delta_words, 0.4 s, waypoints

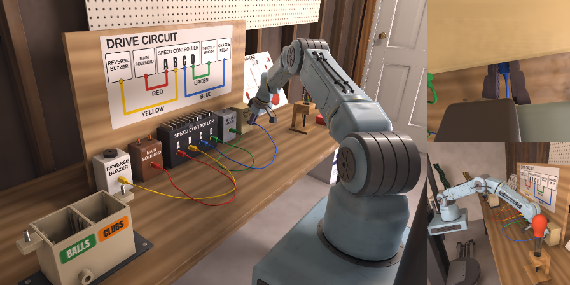R 156 465 1259, -32 91 27, 65 0 76, 13. Camera 523, 0 41 91, 100 0 0

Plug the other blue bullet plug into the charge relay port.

R left 6 away 6 tipaway 0 close 13
